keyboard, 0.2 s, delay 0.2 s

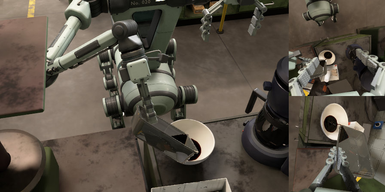R 17 637 511, 28 78 -56, 16 -61 -78, 2. L 218 466 643, 0 100 0, 98 0 19, 116. Camera 784, 0 73 68, 100 0 0

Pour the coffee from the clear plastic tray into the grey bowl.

R> x2
